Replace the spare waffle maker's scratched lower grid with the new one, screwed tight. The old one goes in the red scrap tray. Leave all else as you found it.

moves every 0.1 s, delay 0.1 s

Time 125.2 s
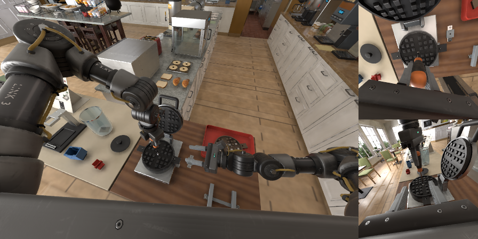C551 R510628302409528529531500595054e635594278 L470631318498600501568502427029e421531329

L499502498500566499500e499499499
L499502499500565500500
L499502500499565500500
L498502500499565500500
L498502500500565500500e495499500
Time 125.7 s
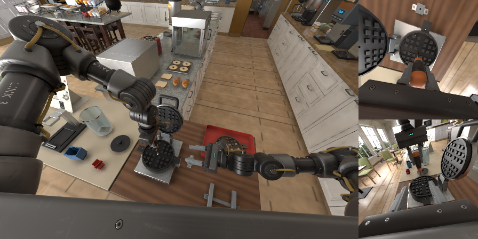C551 R510628302409528529531500595054e635594279 L470631317499600502477502403029e420530329

L498502500500566499500
L498502501500566500500
L499502501500565500500e497499499
L499500501500552500500
L499495501500530500500
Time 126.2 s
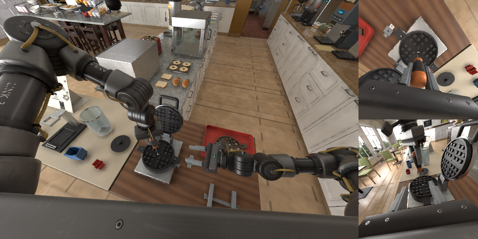C551 R510629302409528529531500595054e635594278 L469632318501600501403502476029e418530328

L500493500500497500500
L501494499500465500500
L501498498500444500500e506499500
L502500498500436500500
L502500499500436500500
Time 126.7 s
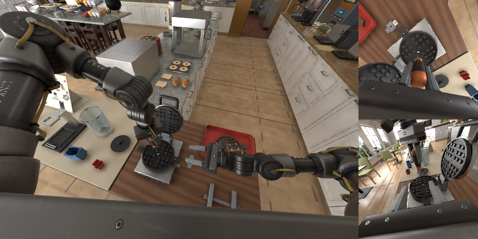C551 R510628302409528529531500595054e635594278 L469630317501600502408502462029e418528327

L502500500500436500500e505501501
L501500500500436500500
L501499500500435500500
L502499500500435500500e503501501
L502499501500436500500
